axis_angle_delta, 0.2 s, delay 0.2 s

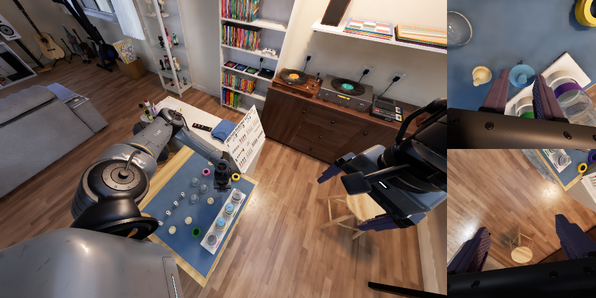R 461 47 1424, 0 0 -100, 0 100 0, 94. L 323 365 862, 0 0 -100, 92 -40 0, 36. Base. Camera 191 66 1737, 25 53 -81, 91 -42 0

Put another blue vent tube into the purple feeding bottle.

right position: 0.0 0.0 0.0
left position: 0.1 0.1 -0.6; rotation: 0.51 -0.86 0.07 0.1
base: 0.0 0.0 0.0
